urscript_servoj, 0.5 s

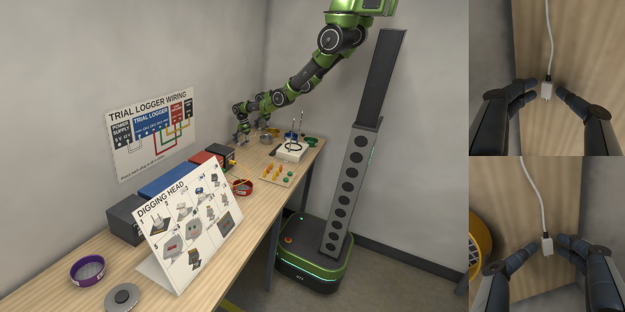R joints -1 31 41 -1 -97 -1, 611 -217 22, 26 0 -97, 96 4 26, 29, tips 0 -23 145, 12 23 146, -12 23 146. L joints -12 31 41 5 -96 14, 599 108 22, 26 2 -97, -97 -3 -26, 28, tips 0 22 145, 12 -23 146, -12 -23 147. Torso joints 806. Base. Camera -207 1487 766, 46 -75 -47, -84 -54 4
servoj([-0.0127, 0.5409, 0.7232, -0.0221, -1.6983, -0.0204]) # right
rq_move(197) # right
set_thumb([0.000, -0.023, 0.145]) # right
set_index([0.012, 0.023, 0.146]) # right
set_middle([-0.012, 0.023, 0.146]) # right
servoj([-0.2151, 0.5477, 0.7102, 0.0947, -1.6838, 0.2431]) # left
rq_move(199) # left
set_thumb([0.000, 0.022, 0.145]) # left
set_index([0.012, -0.023, 0.146]) # left
set_middle([-0.012, -0.023, 0.147]) # left
set_torso([0.806])
set_base([0.000, 0.000, 0.0000])

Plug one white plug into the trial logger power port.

servoj([-0.0126, 0.5446, 0.7087, -0.0226, -1.6836, -0.0197]) # right
rq_move(227) # right
set_thumb([0.000, -0.016, 0.146]) # right
set_index([0.012, 0.014, 0.147]) # right
set_middle([-0.012, 0.015, 0.146]) # right
servoj([-0.2151, 0.5513, 0.6971, 0.0930, -1.6723, 0.2433]) # left
rq_move(233) # left
set_thumb([0.000, 0.014, 0.145]) # left
set_index([0.012, -0.013, 0.146]) # left
set_middle([-0.012, -0.013, 0.147]) # left
